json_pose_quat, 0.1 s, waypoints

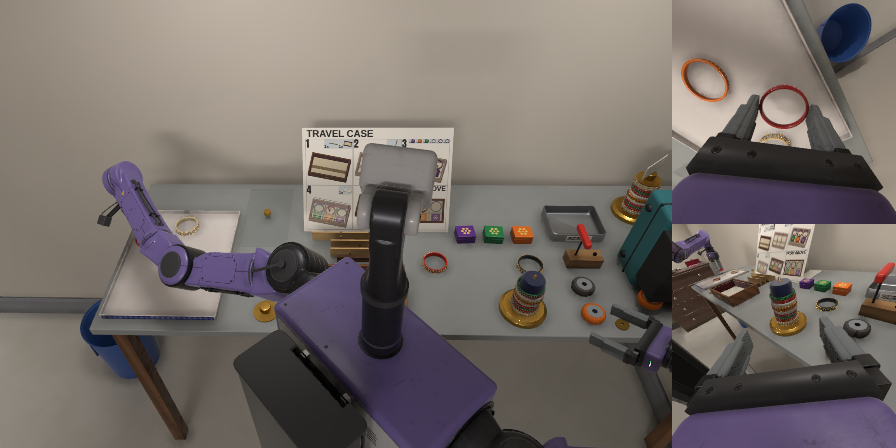R 583 -179 877, -8 97 -21, 100 8 0, 94. L -53 819 818, 0 0 -100, -5 100 0, 67. Base. Camera -271 -296 1858, 44 55 -71, 76 -65 -2
{"right": {"position": [0.583, -0.179, 0.877], "rotation": [0.463, -0.526, -0.572, -0.426], "gripper": 0.094}, "left": {"position": [-0.053, 0.819, 0.818], "rotation": [0.001, -0.023, 1.000, 0.000], "gripper": 0.067}, "base": [0.000, 0.000, 0.000]}

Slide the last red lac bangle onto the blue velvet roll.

{"right": {"position": [0.584, -0.179, 0.877], "rotation": [0.463, -0.525, -0.575, -0.424]}, "left": {"position": [-0.014, 0.786, 0.863], "rotation": [0.002, 0.023, 1.000, 0.001], "gripper": 0.065}, "base": [0.001, 0.000, 0.001]}
